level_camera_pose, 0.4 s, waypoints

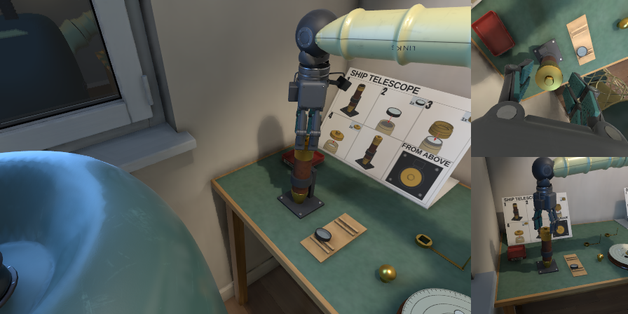R 154 352 572, -1 100 0, -18 0 -98, 67. Base. Camera 1362, -3 58 81, 100 5 0
R538588393499600500482500402067 B500500500

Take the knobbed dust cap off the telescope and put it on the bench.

R538588393500600500482500402029 B500500501
